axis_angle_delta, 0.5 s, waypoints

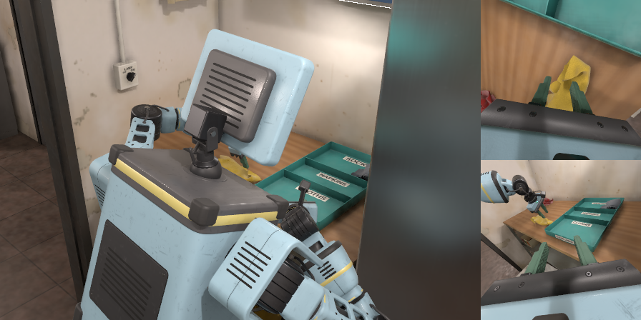R 406 31 185, 64 72 -26, 75 -67 0, 50. L 621 441 74, 39 9 -92, -89 -22 -40, 38. Base. Camera -509 -783 969, 59 66 -47, 75 -66 0

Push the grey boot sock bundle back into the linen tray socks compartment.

right position: 0.0 0.0 0.0; rotation: -0.61 0.64 -0.48 0.1
left position: -1.4 2.2 3.9; rotation: -0.29 -0.14 0.95 17.3; gripper: 3.3
base: 0.0 0.0 0.0
